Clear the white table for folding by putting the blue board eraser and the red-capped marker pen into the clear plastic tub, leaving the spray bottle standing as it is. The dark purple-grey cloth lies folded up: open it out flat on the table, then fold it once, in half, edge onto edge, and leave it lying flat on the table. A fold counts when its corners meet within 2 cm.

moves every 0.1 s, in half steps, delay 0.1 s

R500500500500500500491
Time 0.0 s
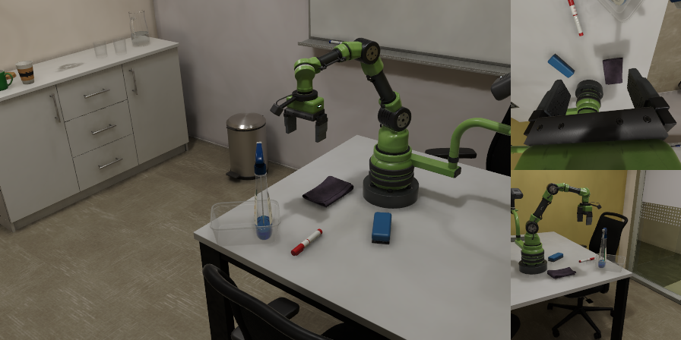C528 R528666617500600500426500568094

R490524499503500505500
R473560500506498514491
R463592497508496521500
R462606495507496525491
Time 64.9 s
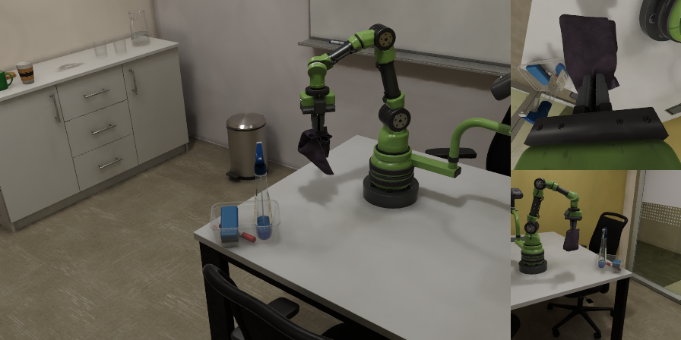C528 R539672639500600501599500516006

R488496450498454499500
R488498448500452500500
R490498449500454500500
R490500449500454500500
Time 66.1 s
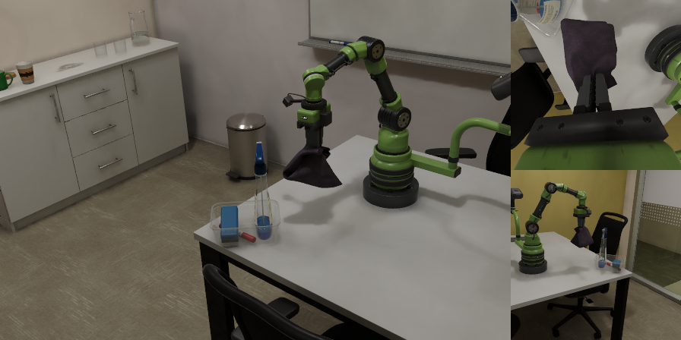C528 R534672612500600501555499584005

R492502450498456499500
R494502465498470499500
R498502480499484502500
hold
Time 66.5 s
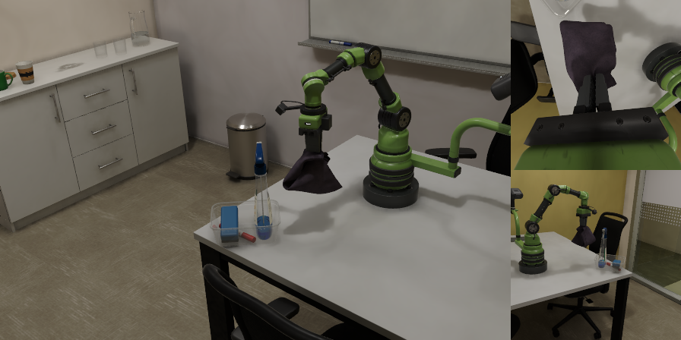C528 R533673605500600500537500593005

R500500500
hold
hold
hold
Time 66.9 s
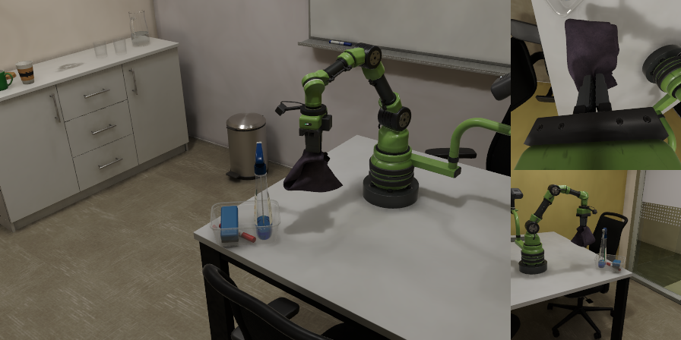C528 R533673605500600500537500593005

hold
hold
hold
hold
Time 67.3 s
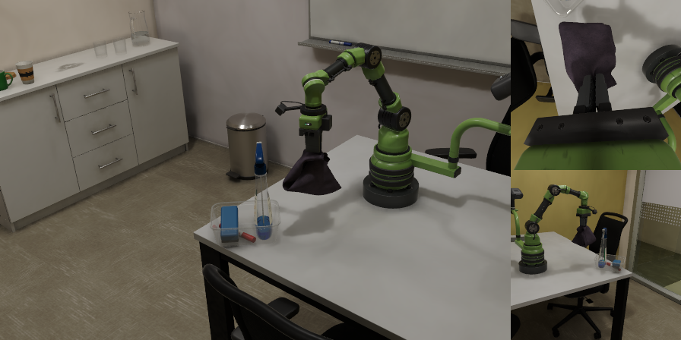C528 R533673605500600500537500593005

hold
hold
hold
hold
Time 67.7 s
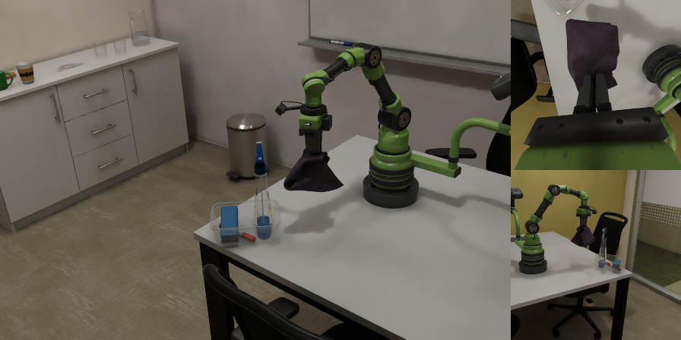C528 R533673605500600500537500593005

hold
hold
hold
R521528492
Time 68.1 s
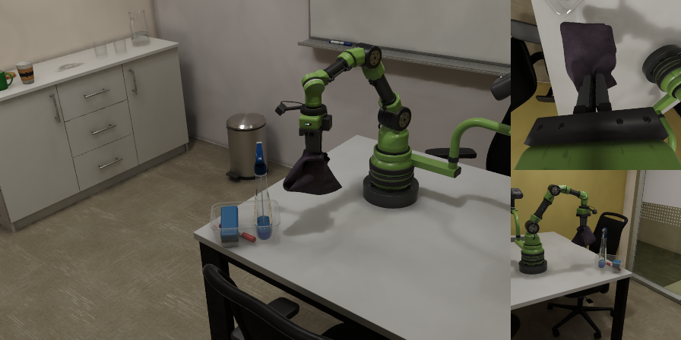C528 R533673605500600500537500593005

R543554482
R559576476
R564580476
R564580476
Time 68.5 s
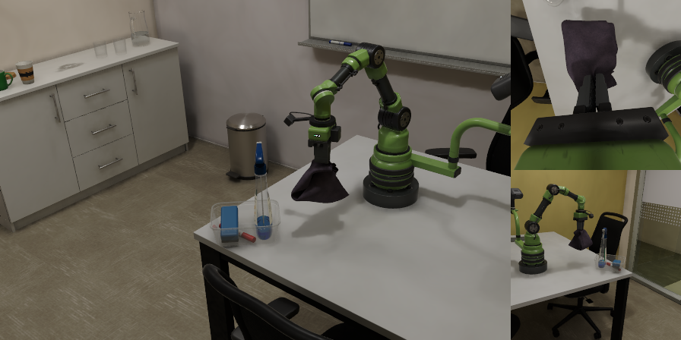C528 R541684602499600500537500593005

R564580474
R564582474
R562582475
R554576479
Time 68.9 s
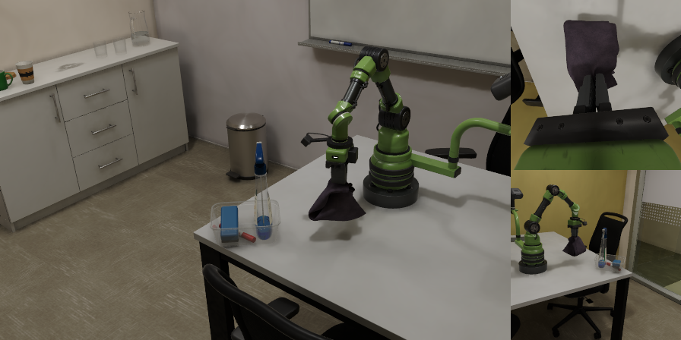C528 R552698597499600500537500593005

R543568484
R533558489
R526552491
R521548492
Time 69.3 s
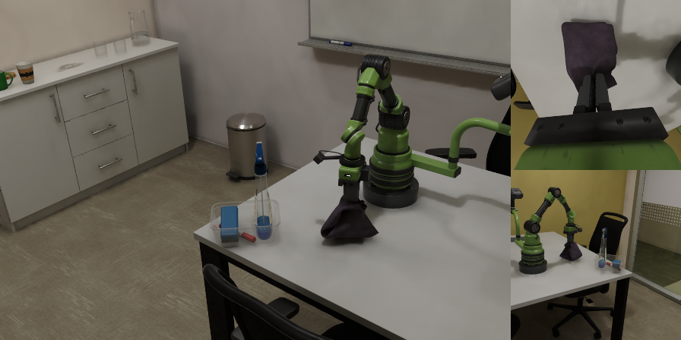C528 R559709595500600500537500593005

R519548491
R519548491
R519550493
R519550493
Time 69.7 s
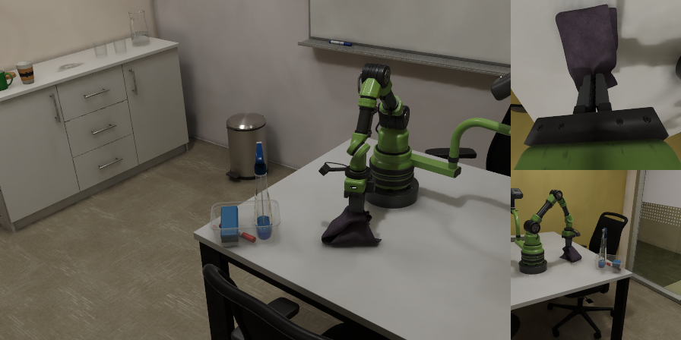C528 R562718594500600500537500593005

R519550493
R519548493
R517548493
R517548493
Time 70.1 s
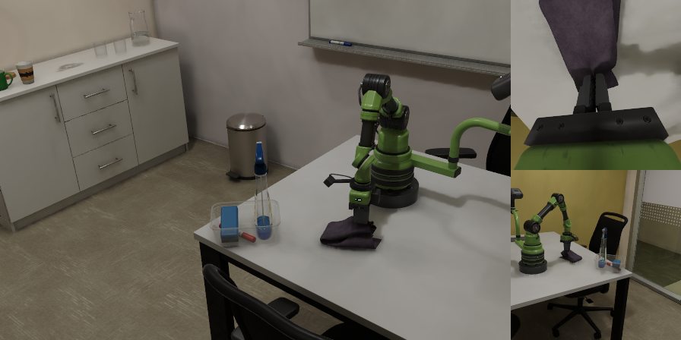C528 R566727593500600500537500593005

R517546493
R512532495
R507516498
hold
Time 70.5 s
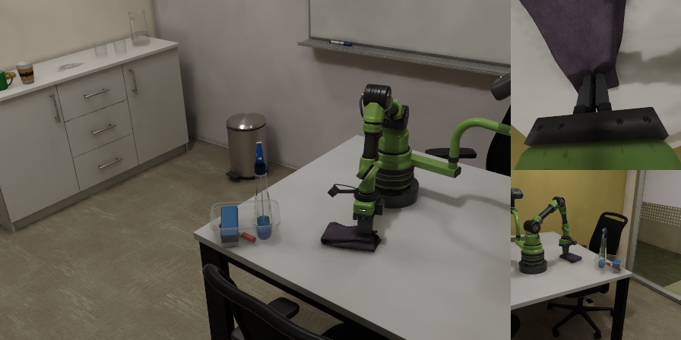C528 R568733592500600500537500593005

hold
R490474505
R479448508
R469428512
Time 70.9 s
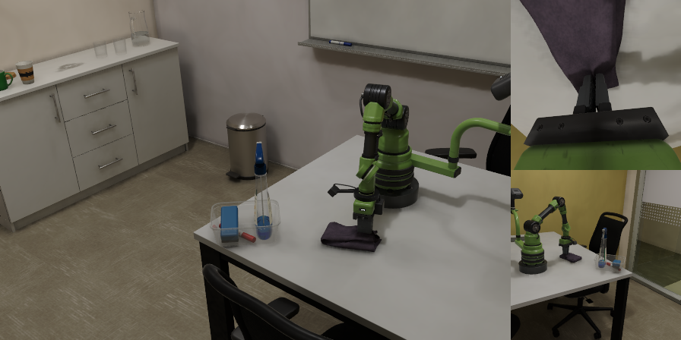C528 R566729592500600500537500593005

R469424512
R469424513
R469428512
R479450508
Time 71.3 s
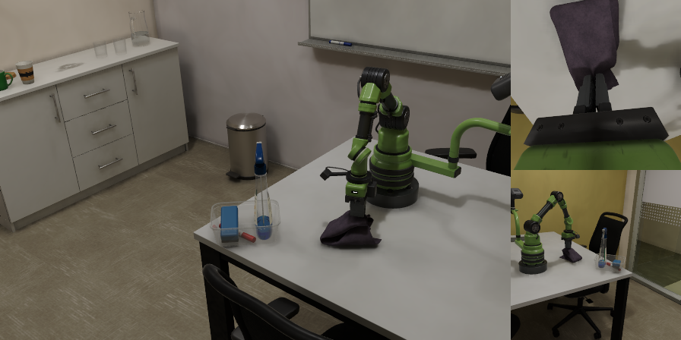C528 R560715595500600500537500593005

hold
R498492501
hold
hold
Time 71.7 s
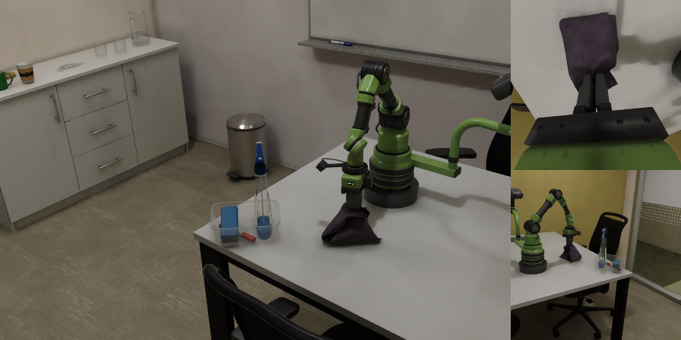C528 R560713595500600500537500593005

hold
R508528488
R515554477
R521574471
R523576472
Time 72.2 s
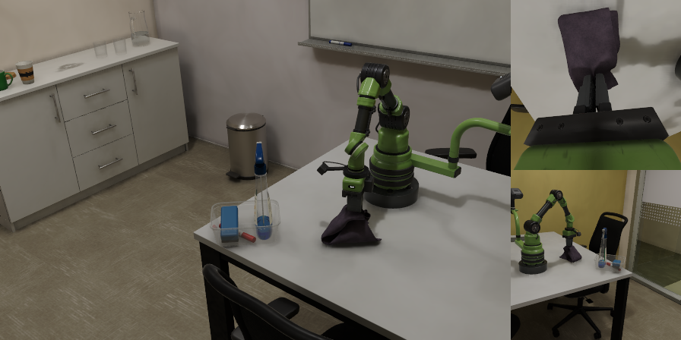C528 R561718593500600501537500593005

R523572478
R522568484
R524564491
R522558496
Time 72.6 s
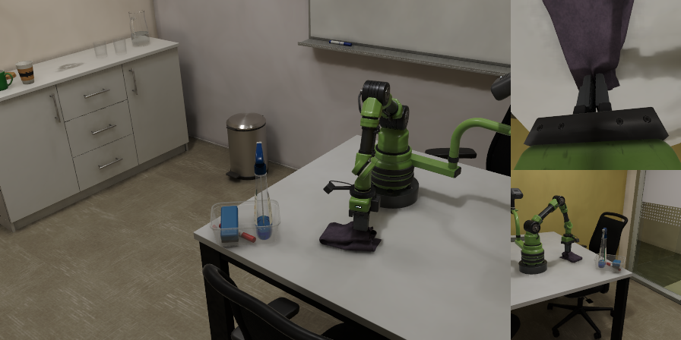C528 R565731589500600500537500593005

R515540498
hold
hold
R502502501
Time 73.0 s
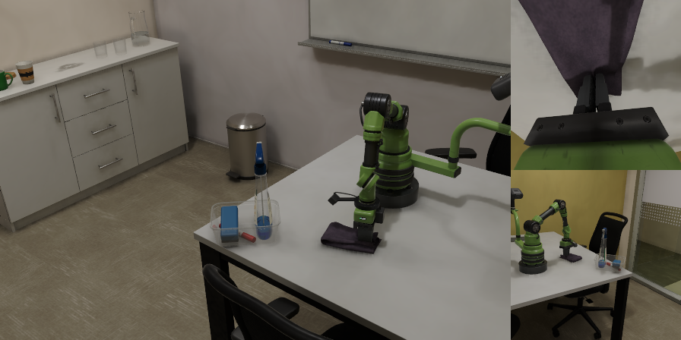C528 R568737588499600500537500593005

hold
R502502501501500498529
hold
hold
hold
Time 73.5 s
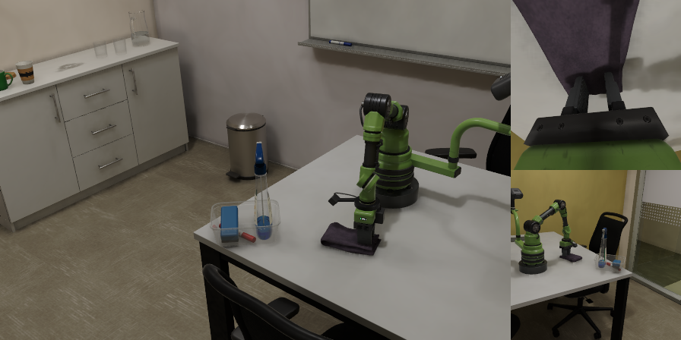C528 R568737589500600500537500593034

R500498500
R500486500
R500476500
R500476500
hold
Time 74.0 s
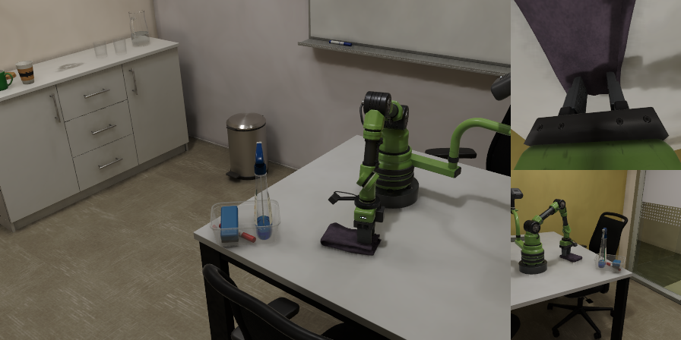C528 R568735588500600500537500593034

hold
hold
R497482495500490500500
R496468493500480500500
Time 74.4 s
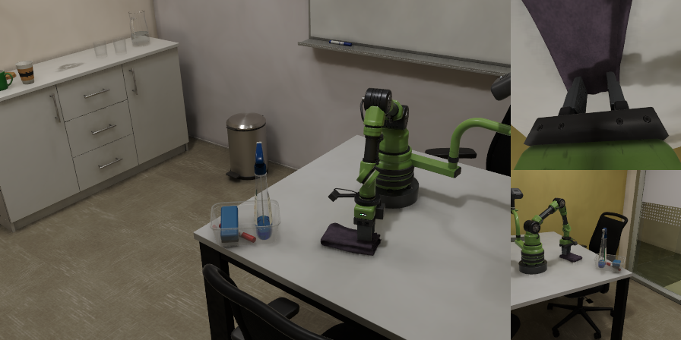C528 R568733588500600500536500593034

R494468492500468500500
R496482493500460500497
R495494494500454500500
R496498493500454500500
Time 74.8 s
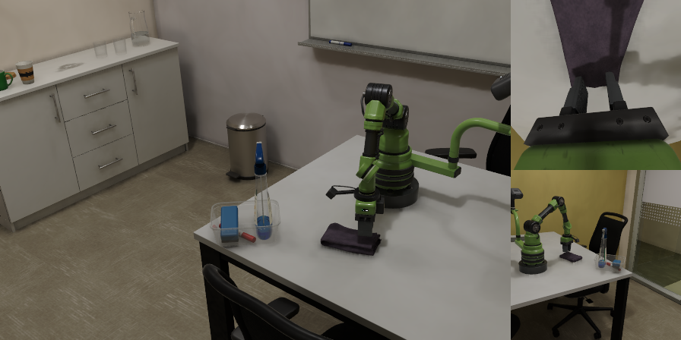C528 R567729587500600500518500598031

R496498493500454500500
R496500493500454500500
R496500493500452500500
R496500493500452500500
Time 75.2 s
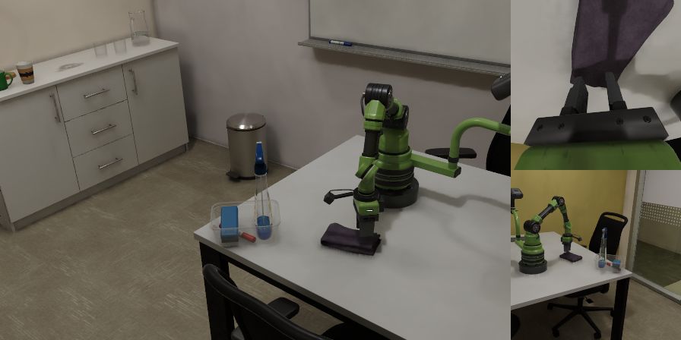C528 R566729586500600500490500600031

R496500493500454500500
R494500492500454500500
R494500492500454500500
R494500492500454500497
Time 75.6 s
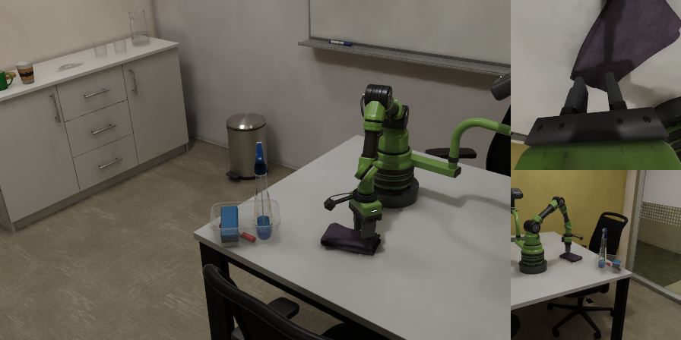C528 R565729584500600500459500591031

R497500491500454500497
R497500491500454500500
R496500493500454500500
R494502492500454500500
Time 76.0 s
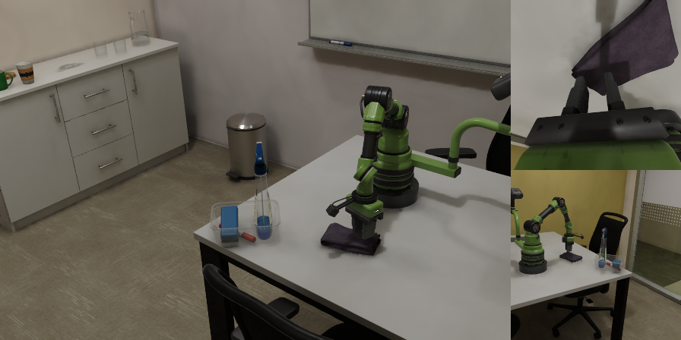C528 R565729583500600500438500579028

R494502492500454500500
R496502493500454500500
R497502495500454500500
R497504495498454499500
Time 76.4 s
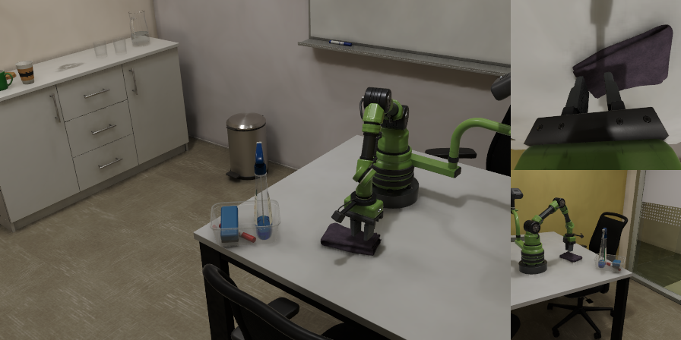C528 R564729582500600500419500559028

R496508493500460500500
R494516492500468500500
R496526493500480500500
R499536498
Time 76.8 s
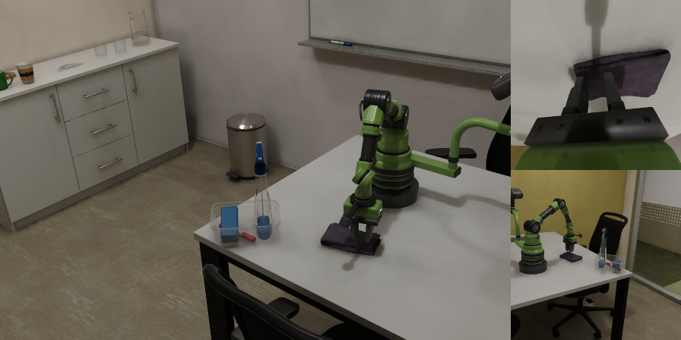C528 R563731581500600500408500538028

R500542500
R500542500
R500528500500502500497
R500514500500502500496
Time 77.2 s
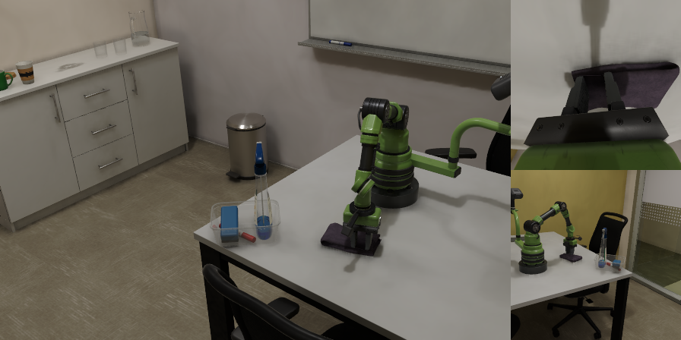C528 R563738580500600500407500536028

hold
R500502500500500500503
hold
hold
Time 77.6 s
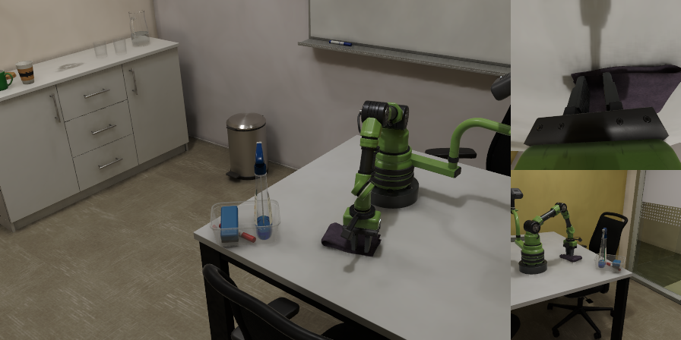C528 R563739580500600500407500537027

hold
hold
R500504500
R500504500500500500494
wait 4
R500504500499500502494
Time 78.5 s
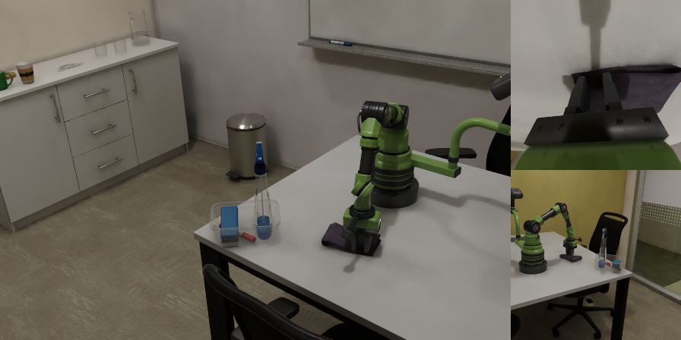C528 R563739580500600500407500536022

hold
R500504500500500500494
hold
R499504502500500500496
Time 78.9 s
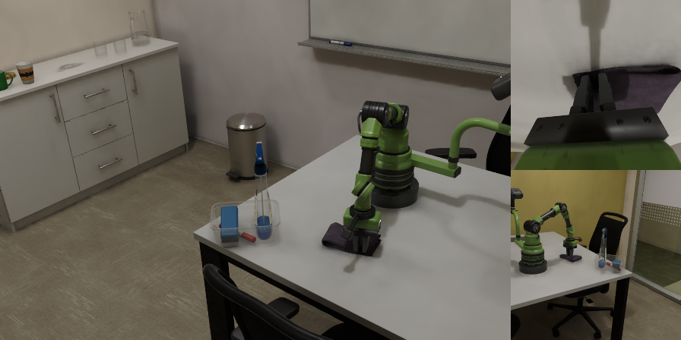C528 R563739580500600500407500536013

hold
R499502502500500500497
hold
hold
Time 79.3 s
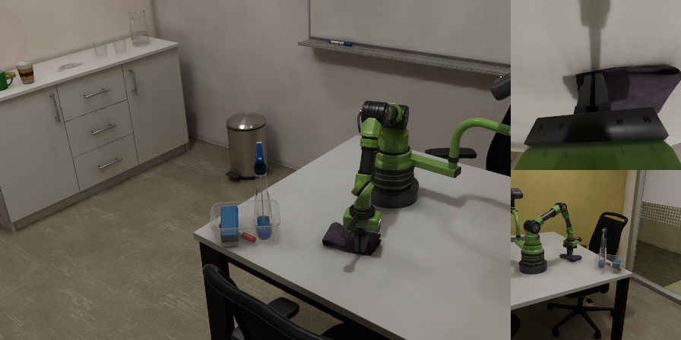C528 R563739580500600500407500536004

hold
R500504500500500500497
hold
hold
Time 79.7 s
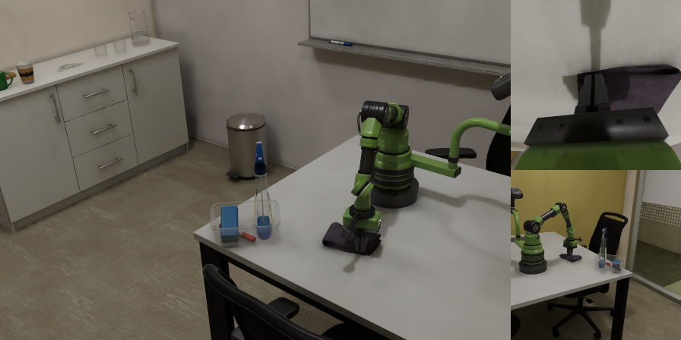C528 R563739580500600500407500536003

R499494502500500500504
R499482502
R494462506
R488444511
R481428515
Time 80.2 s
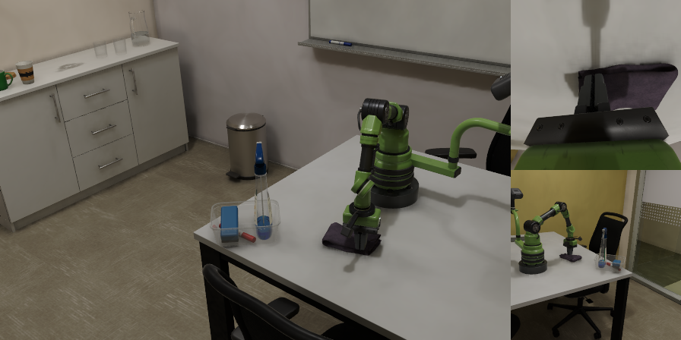C528 R562733581500600500407500536003

R478418518
R475414520
R475414522
R475414520
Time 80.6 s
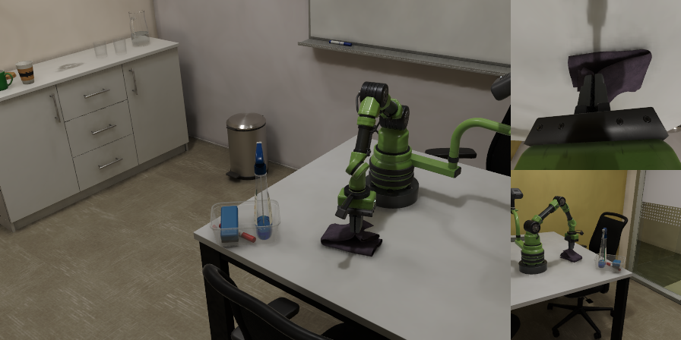C528 R559721584500600500407501536003

R475418520
R483442514
hold
hold
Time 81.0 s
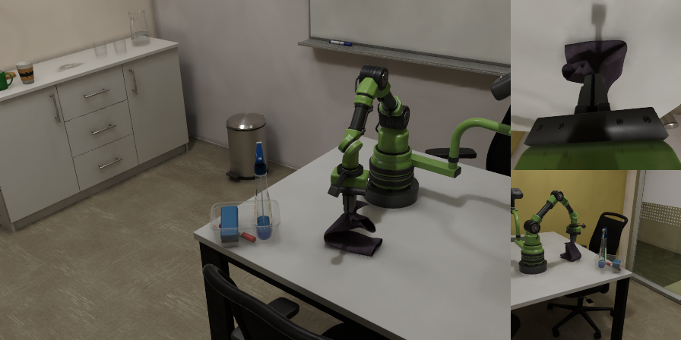C528 R555708587501600500407501536003

hold
hold
hold
hold
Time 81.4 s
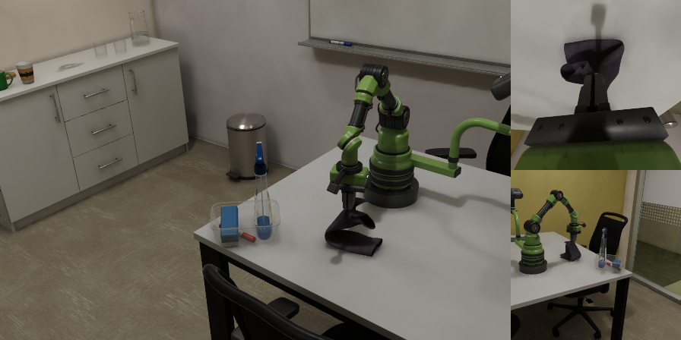C528 R555708587500600500407500536003

hold
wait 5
R491462508
R481422515
R475392522
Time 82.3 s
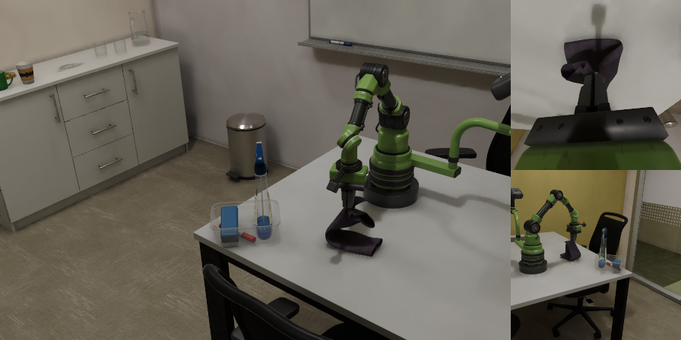C528 R553700588500600500407501536003

R472386525
R468388530
R462392535
R452402542
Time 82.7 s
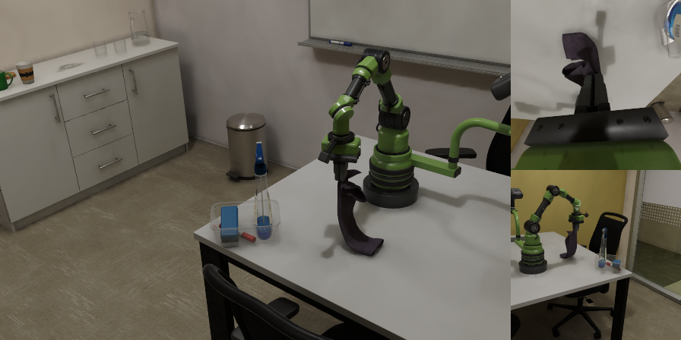C528 R547681593501600499407501536003

R441412551
R431424561
R429436562
R448460547
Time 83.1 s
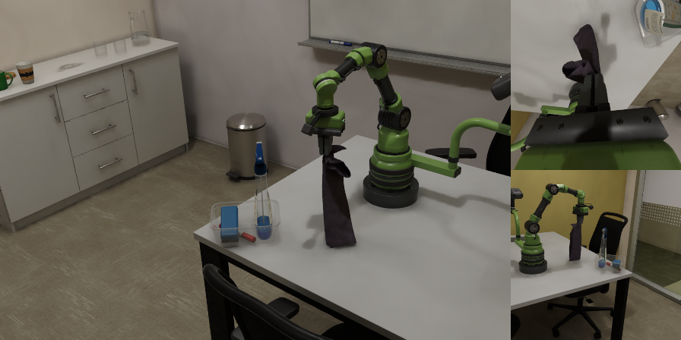C528 R537669602501600499407501536003

hold
R491496508
hold
hold
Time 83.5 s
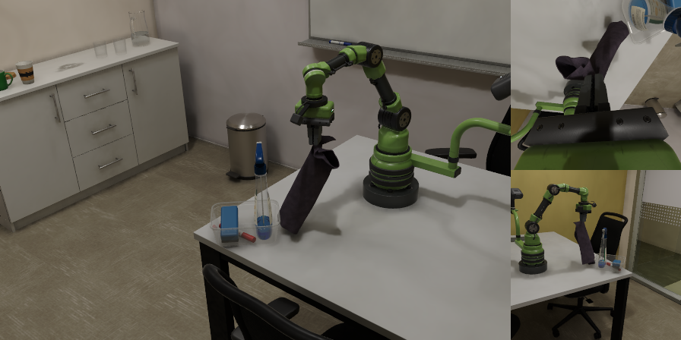C528 R534667605500600500407500536003

hold
hold
hold
hold
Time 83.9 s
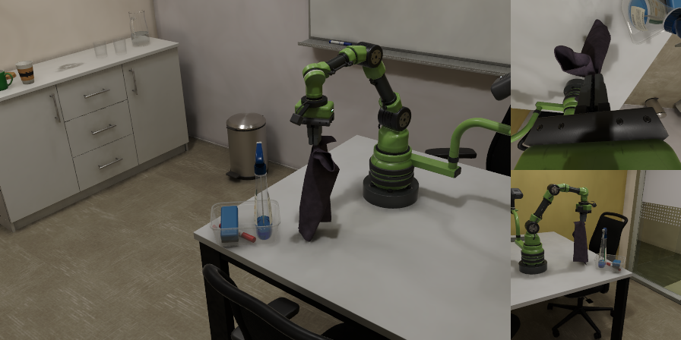C528 R534667605500600500407500536003

hold
hold
hold
hold
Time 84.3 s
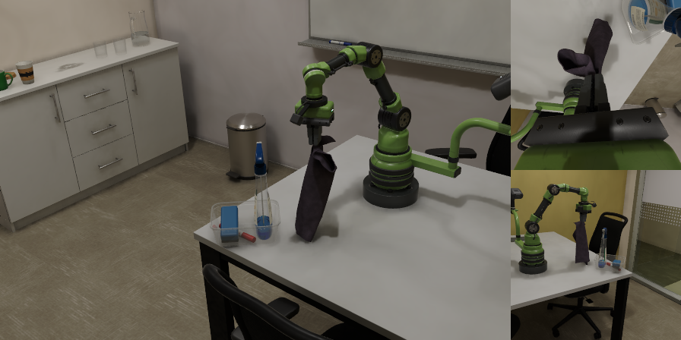C528 R534667605500600500407500536003

hold
hold
hold
hold
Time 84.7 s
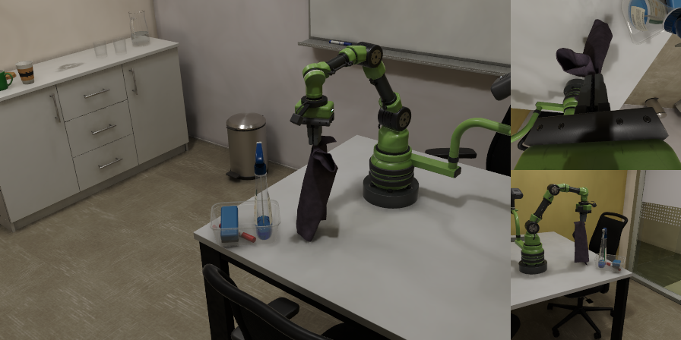C528 R534667605500600500407500536003

hold
hold
hold
hold
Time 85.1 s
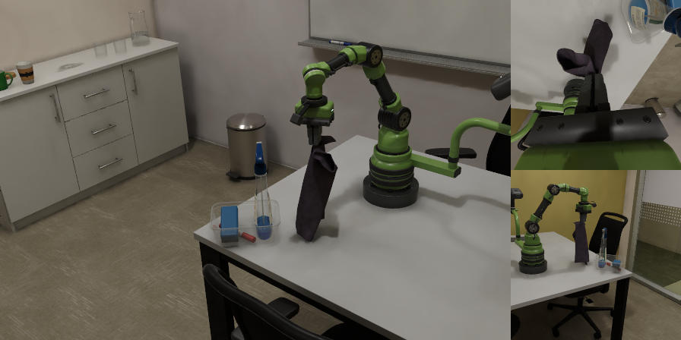C528 R534667605500600500407500536003

hold
hold
hold
hold
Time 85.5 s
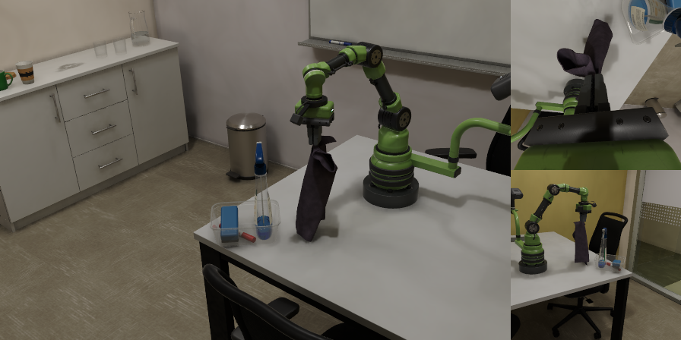C528 R534667605500600500407500536003

hold
hold
hold
hold
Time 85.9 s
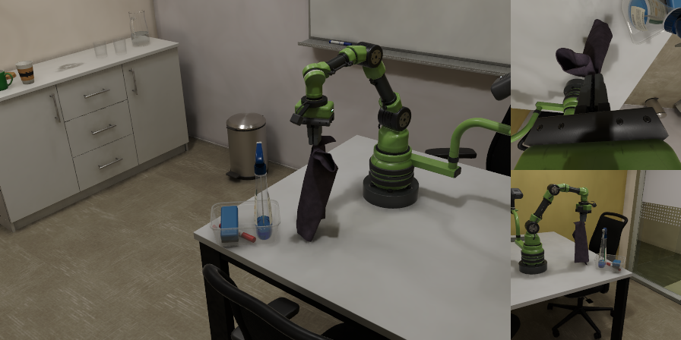C528 R534667605500600500407500536003

hold
hold
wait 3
R530518490
R559536478
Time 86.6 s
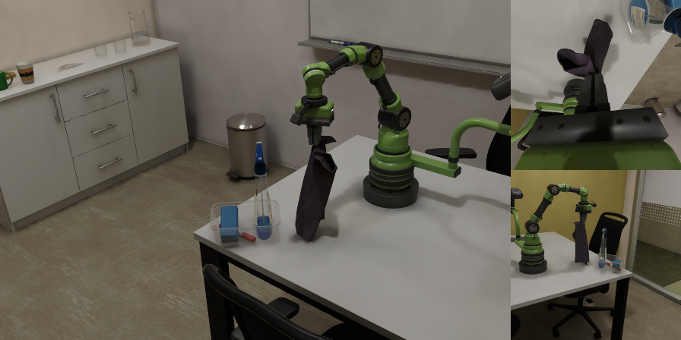C528 R536668604500600500407500536003

R582550471
R587554470500500500500
R588556470
R587558468
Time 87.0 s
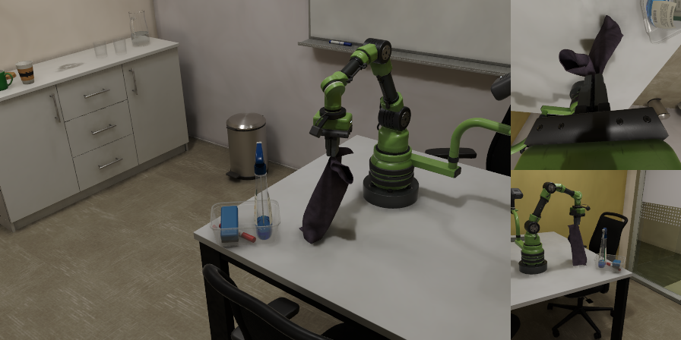C528 R549676600500600500407500536003

R585560467
R581562466
R576566464
R572570463
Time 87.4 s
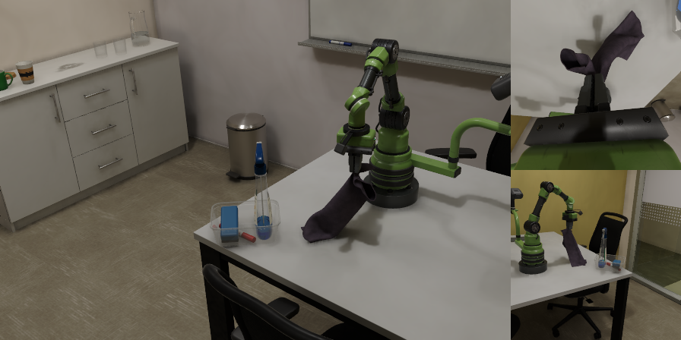C528 R563687594500600500407500536003

R570574461
R570574461
R570574461
R569574460
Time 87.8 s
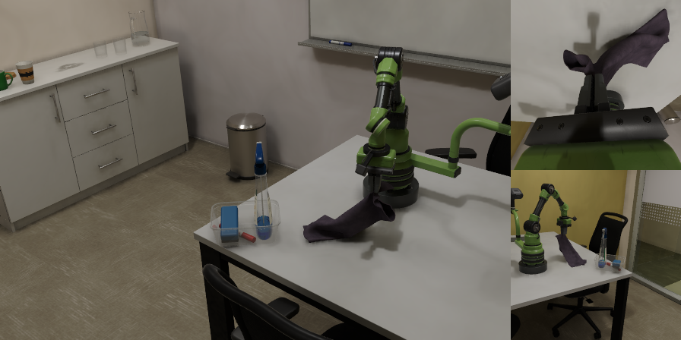C528 R576700587500600500407500536003

R569574460
R564570463
R545550474
R523526486
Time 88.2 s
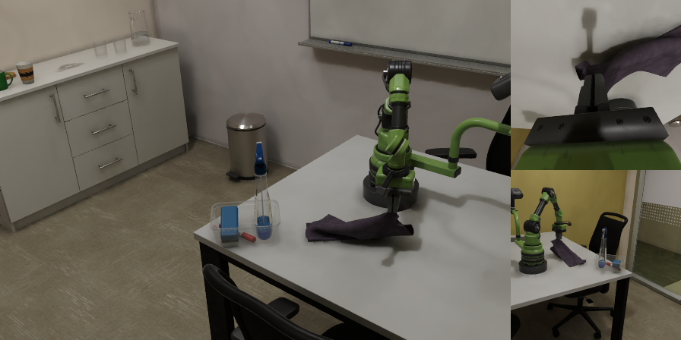C528 R587712581500600500407500536003

hold
hold
hold
hold
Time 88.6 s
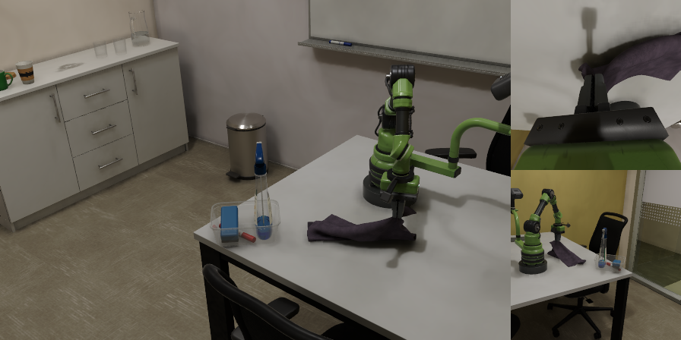C528 R588713581500600500407500536003

hold
hold
hold
R521464498500508500500
R541428496500516500500
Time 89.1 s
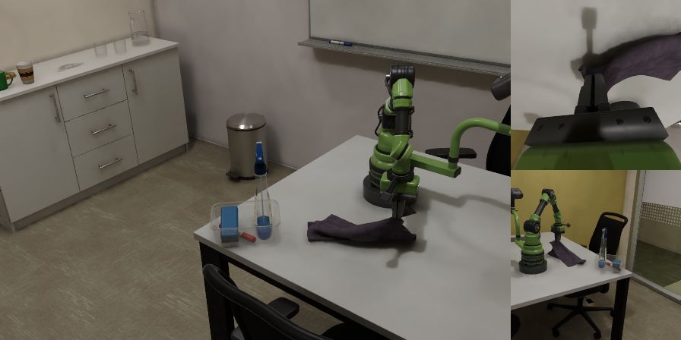C528 R588713581500600500407500536003

R556400494500522500500
R560394495500524500500
R560390495501526498500
R558388495501528498500
